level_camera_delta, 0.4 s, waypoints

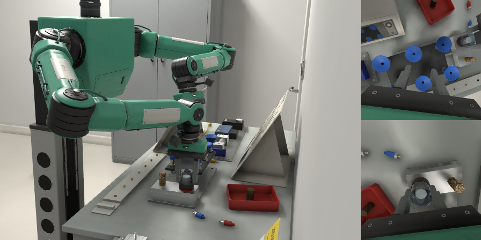R 33 495 1166, 0 100 0, -96 0 27, 41. L 58 390 1373, 19 95 -24, -69 -5 -72, 44. Base. Camera 575, 1 26 97, 100 -3 0

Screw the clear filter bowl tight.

R502500499500531501490 L500500500 B500500500
